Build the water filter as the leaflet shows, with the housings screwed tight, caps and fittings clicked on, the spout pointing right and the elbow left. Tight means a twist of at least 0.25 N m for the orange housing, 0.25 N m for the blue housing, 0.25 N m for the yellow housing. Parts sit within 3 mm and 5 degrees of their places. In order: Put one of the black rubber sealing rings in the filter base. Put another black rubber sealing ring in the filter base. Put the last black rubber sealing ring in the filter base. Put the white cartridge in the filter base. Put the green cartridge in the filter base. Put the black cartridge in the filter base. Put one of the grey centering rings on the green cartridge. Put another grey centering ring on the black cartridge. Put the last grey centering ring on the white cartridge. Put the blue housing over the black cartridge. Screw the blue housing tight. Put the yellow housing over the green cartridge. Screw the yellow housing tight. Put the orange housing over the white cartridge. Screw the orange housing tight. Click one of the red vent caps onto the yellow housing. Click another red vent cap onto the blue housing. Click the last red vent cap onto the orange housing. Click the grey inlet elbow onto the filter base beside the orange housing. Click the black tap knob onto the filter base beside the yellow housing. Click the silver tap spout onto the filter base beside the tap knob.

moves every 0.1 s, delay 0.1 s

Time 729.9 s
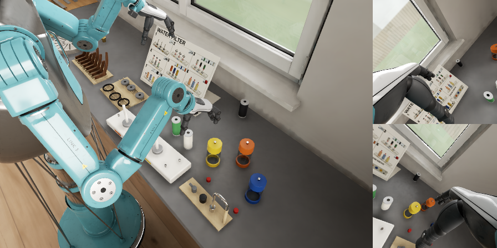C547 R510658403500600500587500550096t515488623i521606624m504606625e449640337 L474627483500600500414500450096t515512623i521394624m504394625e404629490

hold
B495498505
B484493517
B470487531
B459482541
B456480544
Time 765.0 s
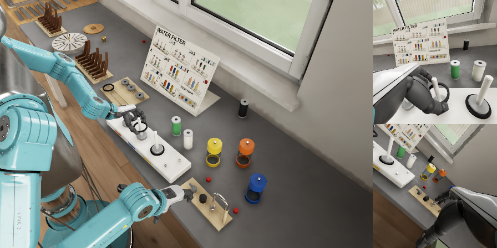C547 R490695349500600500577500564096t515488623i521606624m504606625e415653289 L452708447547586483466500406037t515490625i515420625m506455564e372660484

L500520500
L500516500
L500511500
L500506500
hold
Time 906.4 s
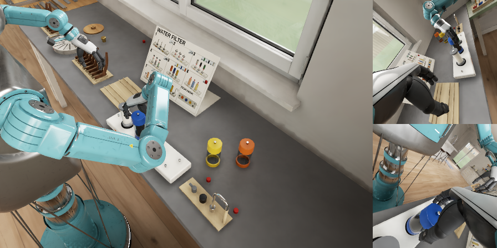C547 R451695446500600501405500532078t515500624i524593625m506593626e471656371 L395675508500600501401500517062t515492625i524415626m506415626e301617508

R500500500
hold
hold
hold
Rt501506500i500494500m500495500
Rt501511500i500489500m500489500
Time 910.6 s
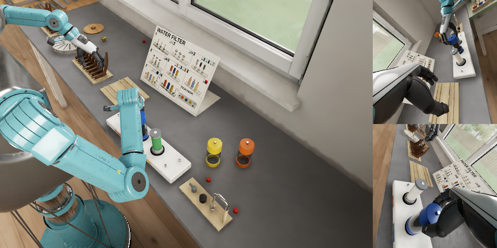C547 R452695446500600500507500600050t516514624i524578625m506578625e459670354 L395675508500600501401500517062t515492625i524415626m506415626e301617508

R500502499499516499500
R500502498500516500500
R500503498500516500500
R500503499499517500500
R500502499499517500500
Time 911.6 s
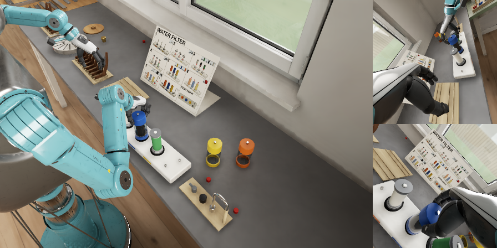C547 R452695446500600500563500578049t516514624i524578625m506578625e446677361 L395675508500600501401500517062t515492625i524415626m506415626e301617508

R500503499499517500500
R500502498499517500500
R500502498499516500500
R500503499499516500500
R499503499499516500500
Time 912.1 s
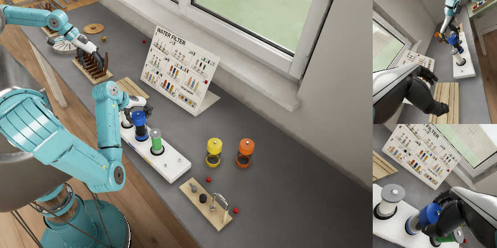C547 R452695446500600500581500558049t516514624i525578625m506578625e439679366 L395675508500600501401500517062t515492625i524415626m506415626e301617508

R499502499499516500500
R500502499499516500500
R500503498499517500500
R500502498499517500500
R499502499499515500500
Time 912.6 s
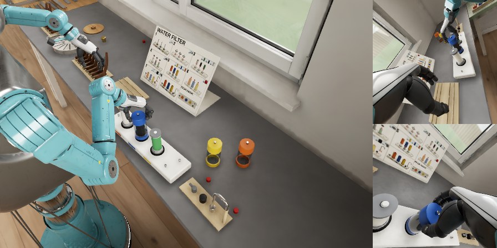C547 R452695446500600500596500529049t516514624i525578625m506578625e433679373 L395675508500600501401500517062t515492625i524415626m506415626e301617508

R499502499499510500500
hold
hold
R500500500500500500500
Rt500527495m500486497
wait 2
R500501499t500523496i498487498m500488497
R500502498t500510499i499495499m500495499
Rt500499500i500501500m500501500
R499501498i500501500
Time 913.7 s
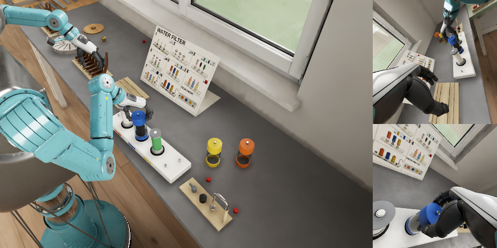C547 R452695446500600500598500518050t516513624i524578625m506578626e430679376 L395675508500600501401500517062t515492625i524415626m506415626e301617508

Rt500499500i500502500m500502500
Rt500498500i500502500m500502500
R500500499t500495500i500504500m500504500
Rt499492500i499510500m500509500
Rt499490500i499511500m500511500
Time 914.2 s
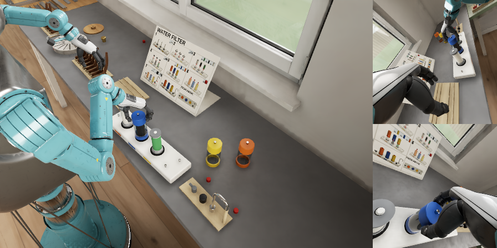C547 R452695446500600499598500518056t516511624i525582625m506581626e430679375 L395675508500600501401500517062t515492625i524415626m506415626e301617508

Rt499493500
Ri500503500
Rt500499500
R500500500500496500500
R500500500500490500500
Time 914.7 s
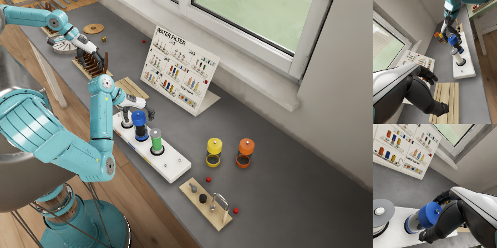C547 R452695446500600499598500518077t515500624i524593626m506593626e430679375 L395675508500600501401500517062t515492625i524415626m506415626e301617508

R500500500500483500500
R500500500500476500500
R500500500500471500500
R500500500500469500500
R500500501500469501500e525495478
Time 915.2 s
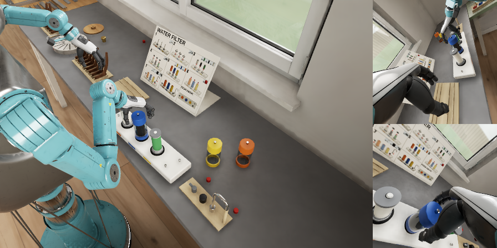C547 R452695446500600499586500550077t515500624i524593626m506593626e436679368 L395675508500600501401500517062t515492625i524415626m506415626e301617508

R500500500500469501500
R501499500501469501500
R500499500501470501500
R500499500500470500500
R500500500500469500500
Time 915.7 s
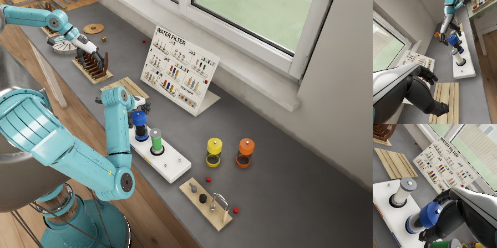C547 R452695446500600499550501586077t515500624i524593626m506593626e449675358 L395675508500600501401500517062t515492625i524415626m506415626e301617508

R500500500500469501500
R501500500500470501500
R501500500500470501500
R500500500500469501500
R500500500500469501500
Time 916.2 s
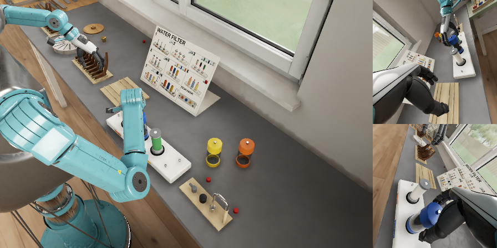C547 R451695446501600499496501600077t515500624i524593626m506593626e461668354 L395675508500600501401500517062t515492625i524415626m506415626e301617508

R500500500500469500500
R500500500500469500500
R500500500500470501500
R500500500500470501500
R500499501500469500500
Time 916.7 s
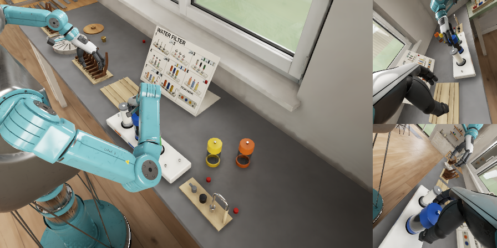C547 R451695446500600499439501579077t515500624i524593626m506593626e469661359 L395675508500600501401500517062t515492625i524415626m506415626e301617508

R499499500500469500500
R499500500500469500500
R500500500500473500500
R500500501500480500500
R500500500500489500500
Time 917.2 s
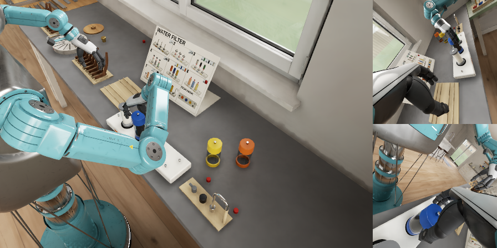C547 R451695446500600500407500536077t515500624i524593626m506593626e471656371 L395675508500600501401500517062t515492625i524415626m506415626e301617508

R500500500500496500500
R500501500500499500500
hold
R500500500
Rt500503500i500498500m500498500
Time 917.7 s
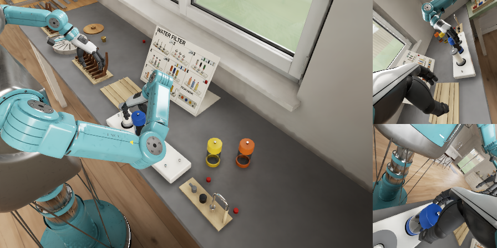C547 R451695446500600500403500525077t515500624i524593626m506593626e471655374 L395675508500600501401500517062t515492625i524415626m506415626e301617508

Rt500508500i500492500m500492500
Rt500512500i500489500m500488500
Rt500511500i500489500m500488500
Rt500511500i500489500m500488500
Rt499500500i500488500m500488500
Rt500498500i500494500m500499499
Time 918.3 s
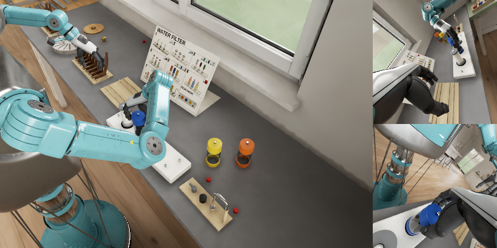C547 R451695446500600500403500526053t515512625i524580626m506580626e471655374 L395675508500600501401500517062t515492625i524415626m506415626e301617508

Rt501510499i499498499m500496498
Rt501522497i499495498m500493497
Rt502529495i498490498m500488497
Rt502526495i499488498m500487496
Rt502527495i498486498m499484496
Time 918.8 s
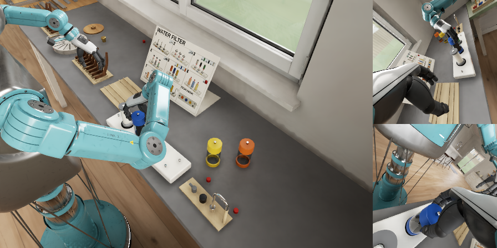C547 R451695446500600500403500526050t515513624i524578625m507579625e471655374 L395675508500600501401500517062t515492625i524415626m506415626e301617508

R500500500500504500500
R500501500500510500500
R500502500500514500500
R501502500500516500500
R501502500500516500500
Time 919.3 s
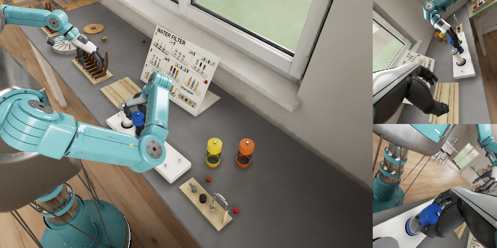C547 R451695446500600500407500537050t515513624i524577625m506578625e471656371 L395675508500600501401500517062t515492625i524415626m506415626e301617508

R501502500500516500500
R501502500500517500500
R501502500500517500500
R501502500500516500500
R501502500500516500500
